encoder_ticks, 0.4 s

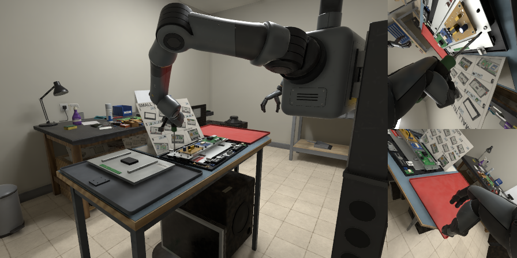R joints -35 104 4 84 -28 44 103, 470 -516 184, 0 0 -100, 84 54 0, 63, tips 16 7 123, 27 86 125, 6 86 125, -16 86 121. L joints 90 74 -115 94 -127 -17 122, 656 188 181, 97 -13 -20, 20 90 39, 0, tips 23 -35 94, 25 -42 69, 6 -39 66, -13 -35 59. Torso joints 736. Base. Camera -165 803 370, 70 -68 -22, -70 -72 -1
1645,3237,2089,2999,1734,2554,3225,63,16,7,123,27,86,125,6,86,125,-16,86,121,3068,2885,743,3119,605,1856,3439,0,23,-35,94,25,-42,69,6,-39,66,-13,-35,59,736,0,0,2048

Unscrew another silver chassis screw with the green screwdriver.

1643,3236,2092,2998,1732,2555,3226,62,17,8,123,27,85,125,6,87,125,-16,86,121,3171,2800,605,3031,434,1639,3597,0,23,-36,94,24,-41,66,6,-41,64,-13,-39,59,737,0,0,2048
